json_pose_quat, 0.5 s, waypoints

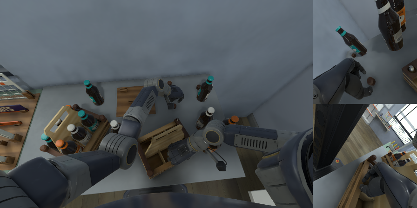R 210 -105 87, 9 5 -99, -36 93 1, 0, tips 15 36 125, 16 58 126, 6 44 74, -9 40 67, -21 39 59. L 506 -149 51, 0 0 -100, -34 94 0, 27, tips 15 -17 125, 15 -74 126, 7 -43 74, -10 -41 66, -22 -39 59. Base. Head -6 60. Camera 98 -8 774, 49 -5 -87, -10 -99 0
{"right": {"position": [0.210, -0.105, 0.087], "rotation": [0.050, -0.184, 0.981, 0.015], "gripper": 0.000, "thumb": [0.015, 0.036, 0.125], "index": [0.016, 0.058, 0.126], "middle": [0.006, 0.044, 0.074], "ring": [-0.009, 0.040, 0.067], "little": [-0.021, 0.039, 0.059]}, "left": {"position": [0.506, -0.149, 0.051], "rotation": [0.001, 0.175, -0.985, 0.000], "gripper": 0.027, "thumb": [0.015, -0.017, 0.125], "index": [0.015, -0.074, 0.126], "middle": [0.007, -0.043, 0.074], "ring": [-0.010, -0.041, 0.066], "little": [-0.022, -0.039, 0.059]}, "base": [0.000, 0.000, 0.000], "head": [-0.100, 1.050]}

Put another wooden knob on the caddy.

{"right": {"position": [0.212, -0.108, 0.078], "rotation": [0.050, -0.185, 0.981, 0.010], "thumb": [0.017, 0.038, 0.125], "index": [0.016, 0.059, 0.125]}, "left": {"position": [0.509, -0.150, 0.044], "gripper": 0.025, "thumb": [0.015, -0.019, 0.125], "index": [0.015, -0.074, 0.125], "middle": [0.007, -0.044, 0.074], "ring": [-0.010, -0.040, 0.066], "little": [-0.021, -0.039, 0.059]}, "head": [-0.102, 1.049]}
